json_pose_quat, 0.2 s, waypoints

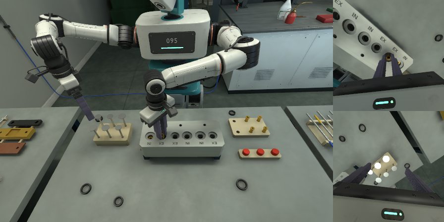R 419 -356 227, 0 0 -100, -71 -71 0, 128. L 470 -32 133, 0 0 -100, 78 -63 0, 17. Base. Camera 861 58 664, -70 -11 -71, -9 99 -7
{"right": {"position": [0.419, -0.356, 0.227], "rotation": [0.001, -0.924, 0.382, 0.002], "gripper": 0.128}, "left": {"position": [0.470, -0.032, 0.133], "rotation": [0.000, 0.902, 0.431, 0.000], "gripper": 0.017}, "base": [0.000, 0.000, 0.000]}

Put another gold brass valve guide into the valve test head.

{"right": {"rotation": [0.008, -0.923, 0.385, 0.005]}, "left": {"rotation": [0.002, 0.902, 0.433, 0.000], "gripper": 0.035}, "base": [0.000, 0.000, 0.001]}
